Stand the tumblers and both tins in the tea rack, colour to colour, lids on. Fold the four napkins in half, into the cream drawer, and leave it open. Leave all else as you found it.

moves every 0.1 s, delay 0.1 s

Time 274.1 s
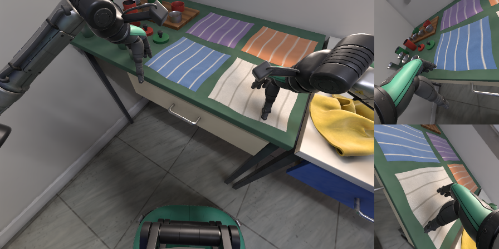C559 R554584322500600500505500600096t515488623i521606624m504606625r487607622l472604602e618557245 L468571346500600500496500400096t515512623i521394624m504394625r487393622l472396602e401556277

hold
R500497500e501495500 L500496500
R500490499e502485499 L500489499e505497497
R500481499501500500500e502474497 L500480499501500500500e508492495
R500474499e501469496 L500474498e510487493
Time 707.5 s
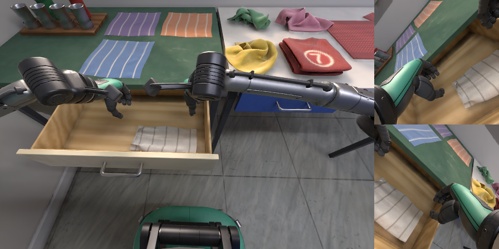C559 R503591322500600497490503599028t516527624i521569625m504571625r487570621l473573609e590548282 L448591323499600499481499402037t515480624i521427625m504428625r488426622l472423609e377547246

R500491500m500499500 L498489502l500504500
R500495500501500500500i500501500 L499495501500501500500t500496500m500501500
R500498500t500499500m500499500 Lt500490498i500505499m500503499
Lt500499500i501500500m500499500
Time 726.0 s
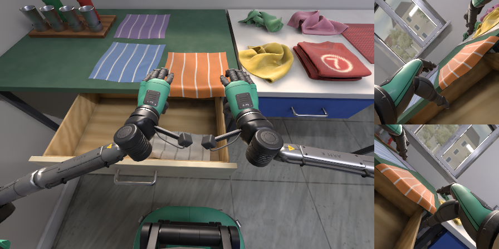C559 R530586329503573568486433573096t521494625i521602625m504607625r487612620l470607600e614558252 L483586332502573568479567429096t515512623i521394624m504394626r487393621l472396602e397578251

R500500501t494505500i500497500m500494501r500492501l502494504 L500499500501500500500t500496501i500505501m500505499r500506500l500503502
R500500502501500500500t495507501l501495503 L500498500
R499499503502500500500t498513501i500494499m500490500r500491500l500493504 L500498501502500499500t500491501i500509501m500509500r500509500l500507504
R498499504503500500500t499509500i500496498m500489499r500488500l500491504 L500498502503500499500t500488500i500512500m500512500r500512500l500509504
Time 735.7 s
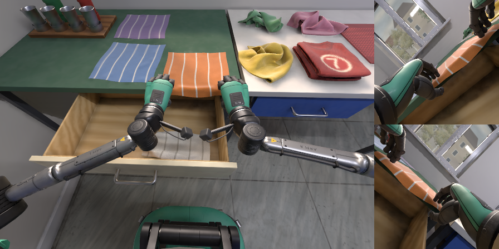C559 R530594340503571571486430570031t515524624i521567625m504571625r488571622l472573609e611562255 L484594342502571570480569431031t515477625i521432625m504430625r488429622l472427609e400581253

hold
L500502502
Ri500502500 Li500498500
hold
Ri501502501 Li500498500
R501501502t500499500i501502501
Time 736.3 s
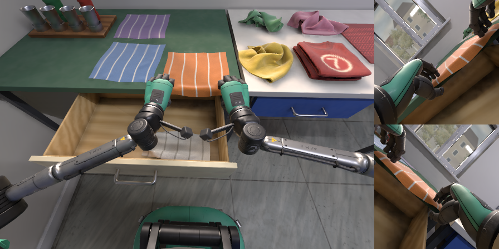C559 R530594340503571571486430570031t515524624i521569625m504571625r488571622l472573609e611562255 L484594342502571570480569430032t515477625i521430625m504430625r488429622l472427609e400581253

R501500503500501499500i501502501 L500500502500500499500
Ri500502501 L500499502
R501500503 Li501500501
R501500503 L500499501
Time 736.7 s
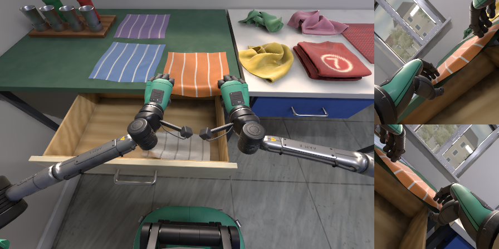C559 R531594340504571571486430570033t515523624i522571626m504571625r488571622l472573609e610563255 L484594342503571570480569430032t515477625i521429625m504430625r488429622l472427609e400581253

R501500503 L500499502i500501500
R500500503 L500500503
R500500503 L500501503
R500500503i500499499 L500501503
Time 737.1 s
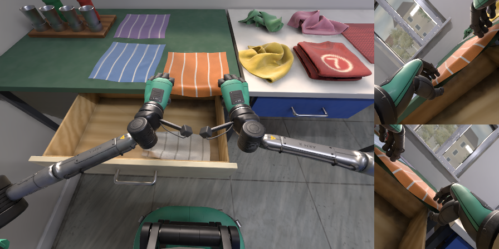C559 R531594341504571571486431570034t515523624i521572626m504571625r488571622l472573609e610563255 L484594343503571570480569430032t515477625i521430626m504430625r488429622l472427609e400581253

R500501503 L500500502i500501500
R500501503i500499499 L500500502
Li500501499
hold
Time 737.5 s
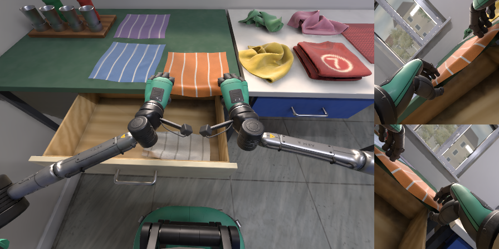C559 R531594342504571571486431570033t515523624i521571625m504571625r488571622l472573609e610563255 L484594344503571570480569430032t515477625i521430626m504430625r488429622l472427609e401581254

Rt500502500i500499500m500499500r500499500l500499500 Lt500499500i500501500r500502500l500502500
R501500500t500503500r500495500l500496500 Lt500494499i500503500m500501500r500507500l500506500
R501499500t501510498i500496499m500497499 L500500501t500499500i500501500r500501500l500501500
Rt500500501i500501500m500499500r500499500l500499500 Li500501500m500501500
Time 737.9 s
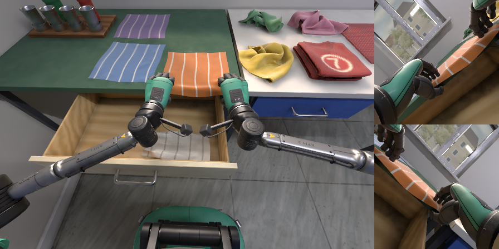C559 R531594342504571571486431570030t515525624i521570625m504570625r488568622l472570609e610563255 L484594344503571570480569430028t515474624i521430625m504430625r488433622l472431609e401581254

Rt500504499i499498500m500499500r500499500l500498500 Lt500499500i500503500m500503500r500499500l501500500
R500499500t500504499i499497500m500499500r500498500l500498500 L500499499t500496499i500501500m500501500r500504500l500504500
R500499499t500505499i500497500m500498500l500497500 Lt501490498i500505499m500502499r500505500l500505500
R500498498i500497500r500498500 L500498498t501484496i500509498m500504499r500504500
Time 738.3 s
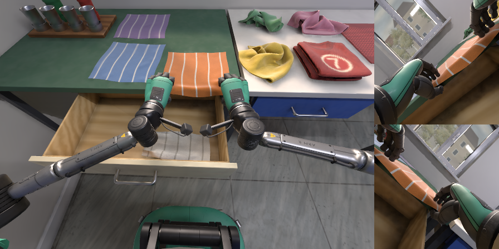C559 R531594342504571570486431571025t515529623i521569625m504568625r488565622l472568609e610562255 L484594344503571570480569430025t515472624i521431625m504432625r488434622l472432609e401581254

R499497498 L500497498t501485496m500504499
R499497498t500504500i500497500m500498500r500498500l501499500 L499497498t500493498i500506499m500502500r500502500l500502500
R499497499l501498500 L499498499t500499500i500502500r500502500l500503500
R500499499t500503500i500498500m500498500r500498500l500498500 L500499499r500502500
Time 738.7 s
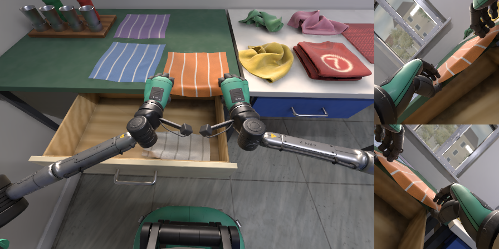C559 R531593342504571570486431571019t515532623i521566625m504566625r488563622l472566609e610562255 L483593343503571570480569430012t516464622i521436625m504436624r488437622l472435609e400581254

Rt500503499i500497500m500498500r500498500l500497500 Li499501500r500502500
Rt500504499m500498500r500498500 Lt499499500m500501500l500501500
Rm500498499r500498500l500498500 Li500501500
Ri500498500m500498500r500498500 Li500501500r500501500
Rt500503499i500498499l500499500 Lt500498500i500502500m500501500l500501500
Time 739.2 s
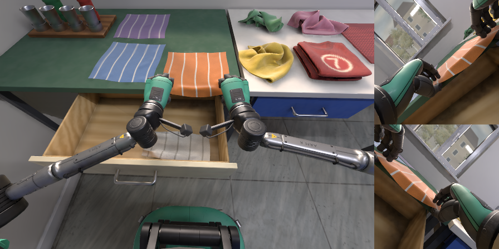C559 R531593341504571570486431571014t516534623i521563625m504563624r488560622l472562609e610562255 L483593343503571570480569430012t516464623i521437625m504437624r488440622l472438609e400581253

Rr500499500l500499500 Lr500501500
R500500499t500504499i500498499m500499499r500499500l500499500 L500499499m500501500r500501500
R500500498m500499500l500499500 L500499498t500498499i500503499m500501500r500502500l501501500
R500499497 L500499497m500501500
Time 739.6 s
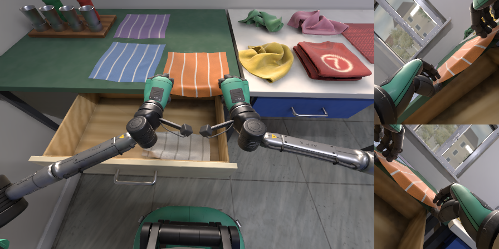C559 R531593341504571570486431571011t516536623i521562624m504561624r488559622l472561609e610562255 L483593342503571570480569430010t516463623i521438625m504438624r488441622l472439609e400581253

R500498496t500502500 L499498497t500498499m500501500l500501500
R500498496i500498500m500499500 L499498497t500497500i500502500m500501500
R500498496t500502500i500498500r500499500l500499500 L500498497t500497500i500502500m500501500
R500498497t500504499i500497500m500498500 L500498498t500497500m500501500l500501500
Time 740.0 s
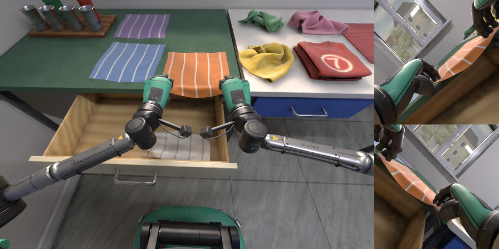C559 R531593340504571570486431571008t516538623i521561624m504560625r488558622l472560609e611562254 L483592341503571570480569430005t516460622i521441624m504439624r488442622l472440609e400580253

R500498498t500505498i500497499m500498499r500498500l500498500 L500498498t500497499i500502499m500502500r500501500l500502500
R500500500t499498502i500499501m500496500r500495500l500495500 L500500500i500503499m500502500r500502500
Ri500499502r500495500l500494500
Rt499498502i500499501m500497501r500495500l501494500 Lt500498500
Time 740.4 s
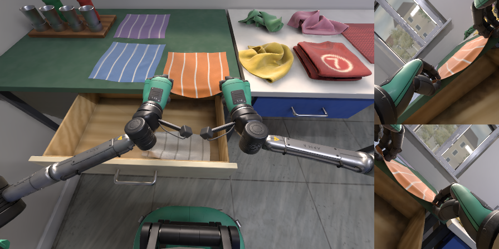C559 R531592339504571571486431571004t515539624i521558625m504557625r488554622l472555609e611562254 L483592341503571570480569430001t516458622i521442624m504441624r488444622l472442609e400580253

Rt500503501i500495500m500496501r500495500l501494500 Lm500501500
Rt500504500i500494499m500496500r500495500 Ll500501500
Rt500505500i500494500m500494500 Lt500497499i500503500r500501500
Rt500506499i500494499m500494499 Lm500502500
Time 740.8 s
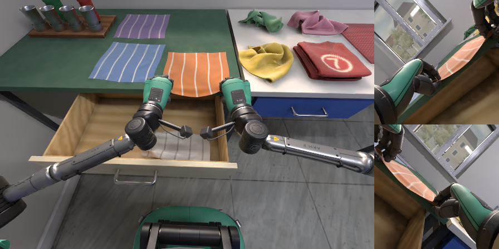C559 R531592339504571571486430570000t515540625i521556626m504554626r488548622l473549610e611562254 L483592341503571570480569430001t516457622i521442624m504441625r488444622l472442609e400580253

Rt500507499i500498499m500495499 Ll501501500
Ri500494498m500496498 Li500503499r500501500l501502500
Rt501514495i499489497m500493497 Lt500496499i500504499m500502499
Rt503522490i499485494m500491495 Lr500501500l500501500
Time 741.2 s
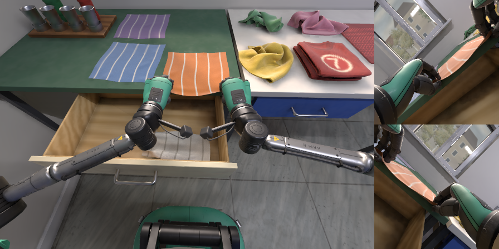C559 R531592339504570571486430570000t515542625i521555627m504554627r488547622l473549609e611562254 L483592341503571570480569430001t516458622i521443625m504442625r488446622l473444609e400580253

Rt503525489i499483494m501490495
Rm501490495 Lm500503499r500501500
hold
Ri497484493 Ll500501500
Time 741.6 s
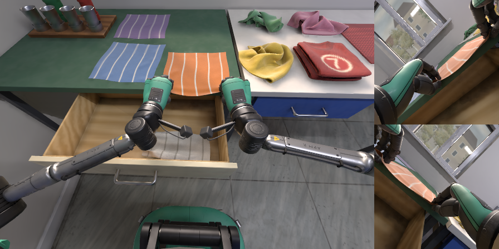C559 R531591339504570571486430570000t515543625i523554627m503553627r488547622l473549609e611562254 L483592341503571570480569431000t516458623i521443625m504442625r488446622l473444609e400580253

Rm501489495 Lt500495498
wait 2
Lt500494498i500505498
Lt501492497i499506498m500504499
L500500500t501489495i499508497m500505498
R502503500 L500499500t501487495i499509497
R502501499 L500497499t502485494i500510497m501505498
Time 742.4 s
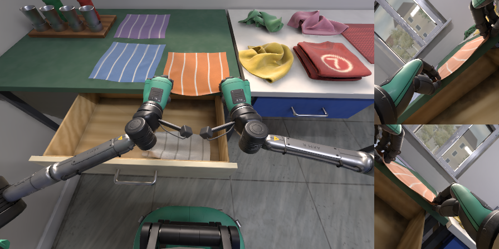C559 R531591339504570571485430570000t514544624i522554627m503554627r488547622l473549609e611562254 L483592341503571570480569431000t516457622i521443625m504442625r488447622l472445609e400580253

R502499499m502489495 L501495499t502484493i500511496m501506498
R501497498 L501495498t501487494i499510496r500501500
R501495499 L501495498t500494498i499507498m500502500l500501500
R500495499 L499496498t500497499i499506498r500501500
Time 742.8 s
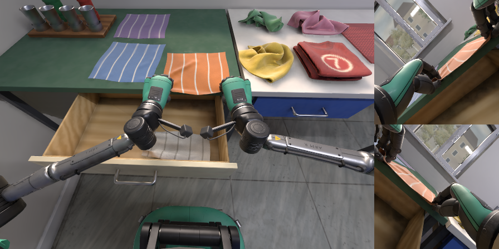C559 R531591339504571571485430570000t514544624i522554626m503553627r488547622l473549609e611562254 L484590340503571570480569430000t516455622i521442625m504446624r488447622l472445609e400580253

L499497499
Lt500496499r500501500
hold
hold
hold
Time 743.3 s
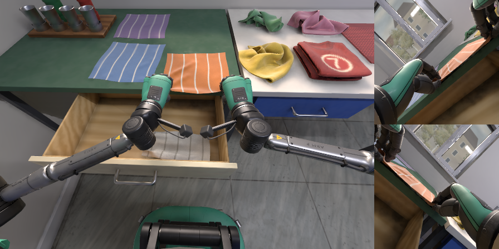C559 R531589339504571570486431571000t514544624i522554626m504552627r488547622l473549609e612561254 L483589340503571570480569430000t516455622i521442625m504446625r488449622l472446609e399580253

R500497499499500500500 L500497500499500500500i500507498
R500493499497500500500 L500493501498500500500l500501500
R500485500495500500500 L500486501495500500500
R500480501493500501500 L501481500493500500500t500495498r500501500
R500476501492500501500 L501477500491500501500t500494498i499507498m500501499
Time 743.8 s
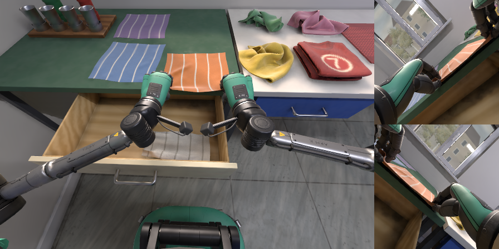C559 R531587338504573568486433573000t514544624i522554626m504552627r488547622l473549609e612560255 L483587340503574568480567428000t516456623i521442626m504446625r488449622l472447609e399579254

R500475500490500501500 L501475499491500501500t500495498
R500473500490500500500e502482509 L500472500491500500500e503488520
R500473500490499500500e502481510 L499472501490500500500e503487521
R500473500490499501500 L498471501490500501500t500494498
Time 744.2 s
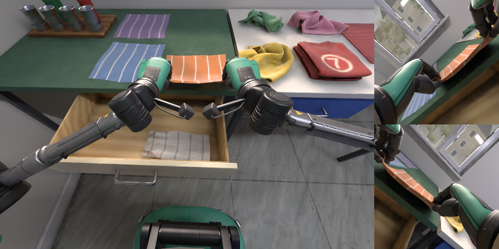C559 R531577338503581558487443581000t514544624i522554626m504552627r488547622l473549609e613554258 L484578340502581558480557421000t516456623i521443626m504446624r488450622l472447609e401576261

R501473500490500501500 L498471500490501501500
R500470499491500500500 L498470499491500500500
R500469499491500500500 L498470498491500500500
R500470499490500500500 L499471498490500500500t500495498
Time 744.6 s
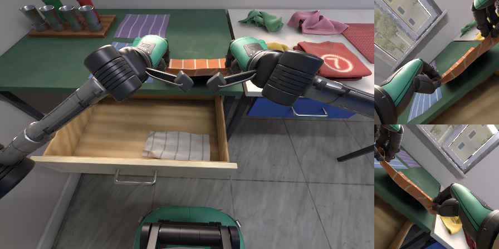C559 R531567338502588547486454588000t514545624i522554627m504552627r488547622l473549609e612548262 L483566340502588547479546414000t516456623i521443626m504446624r488450622l472447609e404571269

R501471499490500500500 L500471498490500501500
R499471499490500500500e493483514 L500472499490500501500t501493497i500508497m500502499
R498471499491500501500e492483514 L498472499491500501500t500495499i500507498m500501500
R495472498491500501500 L496472498491500500500t500494498
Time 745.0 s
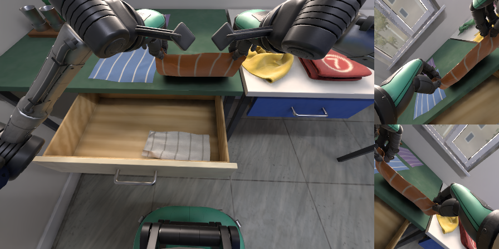C559 R531555337501594534487466593000t514545624i522554627m504552627r488547622l473549609e610542267 L483555338501594534479534408000t516456623i521443626m504446624r488450622l472447609e410566278

R494474497490500500500 L495473497490500500500t500495498e509479517
R493473496490500500500 L494473496490500500500t500494498i499508497m500502499r500501500l500501500e505473516
R492474495490500500500 L493473496490500501500e500469514
R490479494490500500500 L491479495490500501500e495472510
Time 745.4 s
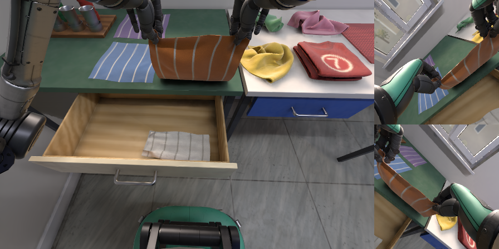C559 R528544336501598521487479597000t514545624i522554627m504552627r488547622l473549609e605536273 L481544337501598521479521405000t516456623i521443626m504446625r488450622l472448609e413558285

R487485494491500500500 L489485495491500500500e490475504
R483494494492500500500 L484495495492500500500e483482497
R479500495493500500500 L481501495493500500500e479486491
R479509495493500500500 L479509495493500500500e476491487
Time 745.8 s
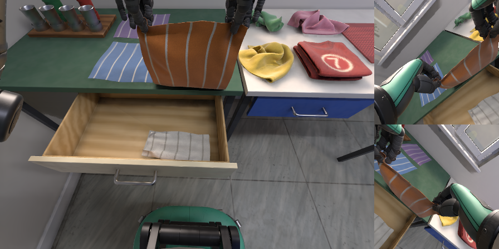C559 R523538333500600509487491599000t514545624i522554627m504552627r488547622l473549609e598531279 L476538334500600509479508403000t515455623i521443626m504446625r488450622l472448609e410548287

R481514496494500500500 L480513496493500500500e476492485
R486520497494500500500 L485519498494500500500e478495485
R491522500496500501500 L491522500496500500500e481496486
R495526502496500501500 L496526501496500500500e488502490
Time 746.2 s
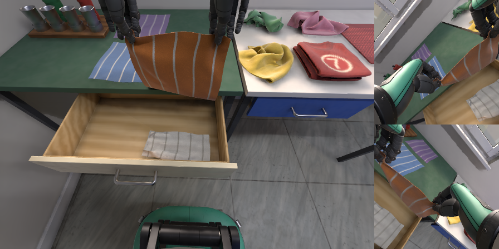C559 R515545331500600499487501599000t514545624i522554627m504552627r488547622l473549609e592534283 L469545333500600499479499402000t515456623i521443626m504446624r488450622l472448609e399545280

R498528503496500500500 L498527503496500500500
R499528504496500500500 L499527505496500500500
R499528504497500500500 L499527506497500500500
R501525504497500500500 L500525505497500500500
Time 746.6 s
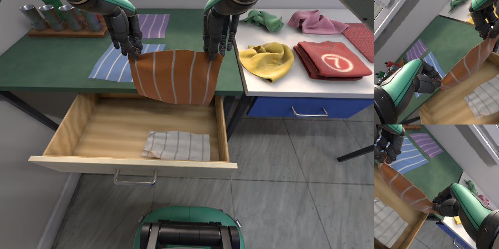C559 R514554332500600494487506599000t514545624i522554627m504552627r488547622l473549609e592537283 L468554334500600494479494403000t515456623i521443626m504447624r488450622l472448609e397547278

R502521503497500500500 L501523503497500500500
R502515502 L502517502
R501510501 L501510501499500500500
L500504500
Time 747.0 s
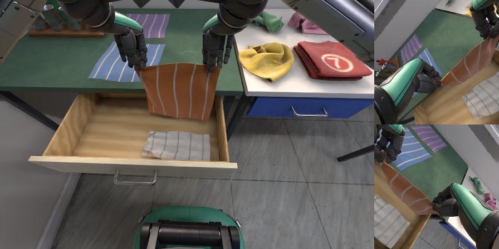C559 R515563333500599490487510599000t514545624i522554627m504552627r488547622l473549609e593542282 L468564335500599490478490403000t515456623i521443626m504447624r488450622l472448609e397550277

hold
R500500499
hold
R500500500
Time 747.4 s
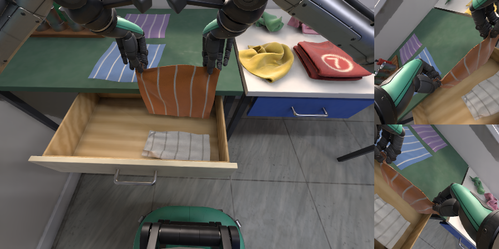C559 R515564333500600490487510599000t514545624i522554627m504552627r488547622l473549609e593542282 L468564335500599489478490403000t515456623i521443626m504447624r488450622l472448609e397551277

hold
hold
hold
hold
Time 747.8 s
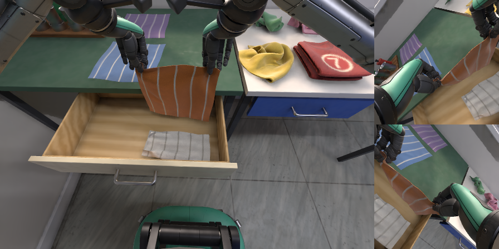C559 R515564333500600490487510599000t514545624i522554627m504552627r488547622l473549609e593542282 L468564335500599489479490403000t515456623i521443626m504447624r488450622l472448609e397551277

hold
hold
hold
hold
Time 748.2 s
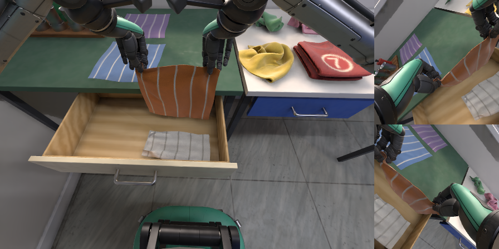C559 R515564333500600490487510599000t514545624i522554627m504552627r488547622l473549609e593542282 L468564335500599489479490403000t515456623i521443626m504447624r488450622l472448609e397551277

hold
hold
hold
hold
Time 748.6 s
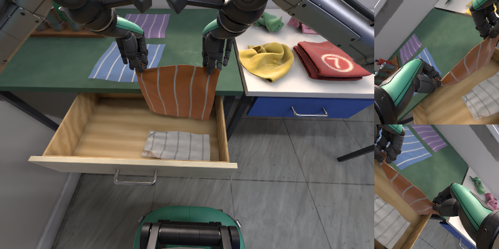C559 R515564333500600490487510599000t514545624i522554627m504552627r488547622l473549609e593542282 L468564335500599489479490403000t515456623i521443626m504447624r488450622l472448609e397551277

hold
hold
hold
R500506492498500500500 L499505492498500500500
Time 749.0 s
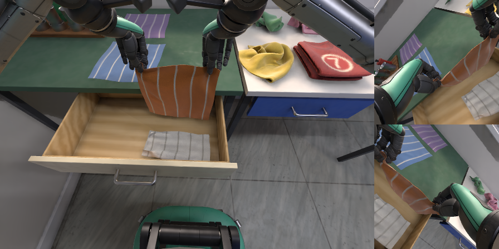C559 R515564333500600490487510599000t514545624i522554627m504552627r488547622l473549609e593542282 L468564335500599489479490403000t515456623i521443626m504447624r488450622l472448609e397551277

R499513485496500501500 L499512485497500500500
R498519479496500501500 L498518480496500501500
R498520478496500500500e506507494 L498520478496500501500
R499522478495500500500 L499521478495500500500
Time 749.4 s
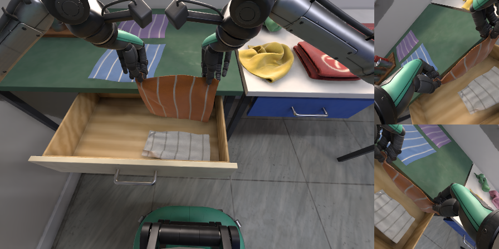C559 R514570327499599486487514598000t514545624i522554627m504552627r488547622l473549609e594545280 L467569329499599486479486403000t515456623i521443626m504447624r488450622l472448609e395552274

R500522480495500500500 L500522478495500500500
R500524480495500500500 L500523479495500500500
R501523481496500500500 L500522480496500500500
R500524480496500500500 L499523480496500500500
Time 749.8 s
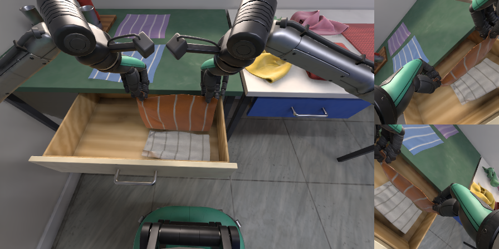C559 R514579319499598479487520597000t514545624i522554627m504552627r488547622l473549609e596548278 L467579320499598479479480404000t515456623i521443626m504447624r488450622l472448609e391555269

R499524480496500500500 L498524480496500500500
R500524480495500500500 L499525480495500501500
R501523481495500500500 L499524481495500501500
R501522482496500500500 L500522482496500500500
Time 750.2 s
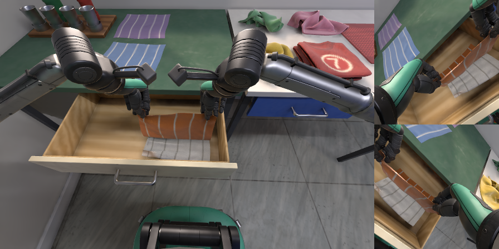C559 R514589310499596474487526596000t514545624i522554627m504552627r488547622l473549609e598553275 L467588312499596473479474406000t515456623i521443626m504447624r488450622l472448609e389557264

R500519484497500500500 L500519483497500500500
R500514487498500500500e503503496 L499514487497500500500
R500509491498500500500 L499509492e496497496
R500504496 L499505497
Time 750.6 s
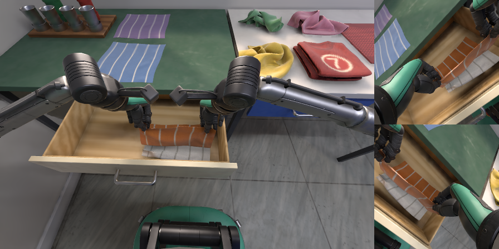C559 R514596304499595470487530595000t514545624i522554627m504552627r488547622l473549609e600556272 L467595306499595469479470407000t515456623i521443626m504447624r488450622l472448609e387558260

Lt501493497
Lt501494498
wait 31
R500500500
R500505501 L499505501
R501512502 L499511502
